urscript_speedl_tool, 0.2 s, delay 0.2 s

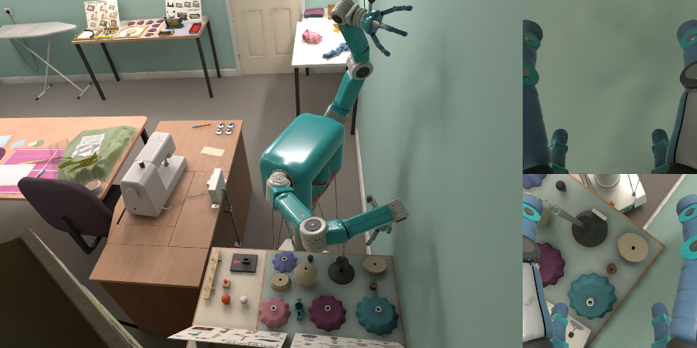R 311 1170 847, -21 90 38, 93 31 -22, 126, tips 0 -73 123, 72 0 123, 0 72 123, -72 0 123. L 391 527 1148, 73 13 -67, -56 -46 -69, 126, tips 0 73 123, 73 0 123, 0 -73 123, -73 0 123. Base. Camera 2326, -8 70 71, 99 11 0

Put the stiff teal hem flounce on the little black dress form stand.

speedl(in_tool([-0.090, 0.069, 0.054, -0.08, 0.41, 0.58]), a=5) # right
rq_move(0) # right
set_thumb([0.000, 0.000, 0.000]) # right
set_index([0.000, 0.000, 0.000]) # right
set_middle([0.000, 0.000, 0.000]) # right
set_ring([0.000, 0.000, 0.000]) # right
speedl(in_tool([0.000, 0.000, 0.000, 0.00, 0.00, 0.00]), a=5) # left
rq_move(0) # left
set_thumb([0.000, 0.000, 0.000]) # left
set_index([0.000, 0.000, 0.000]) # left
set_middle([0.000, 0.000, 0.000]) # left
set_ring([0.000, 0.000, 0.000]) # left
set_base([0.000, 0.000, 0.00])
